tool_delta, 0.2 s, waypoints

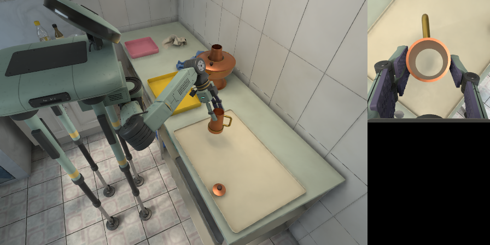R 143 715 709, 43 88 -21, -43 -1 -90, 56. Base. Camera 945, -1 74 67, 100 1 0

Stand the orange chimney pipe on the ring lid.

R497444468508499487491 B500500500
